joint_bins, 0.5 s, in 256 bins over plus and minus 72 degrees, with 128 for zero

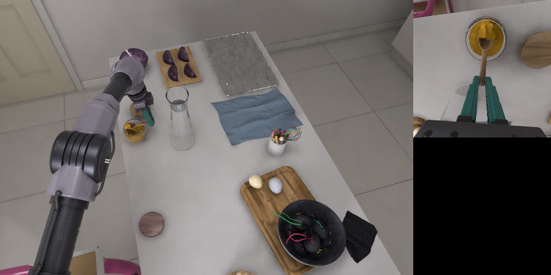R joints -65 67 9 45 -43 85 60, 555 614 86, 14 -9 -99, 18 98 -7, 12. Camera 568 -131 1013, 15 54 -82, 96 -27 0

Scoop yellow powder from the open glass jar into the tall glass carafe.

133 131 133 122 133 134 118 21
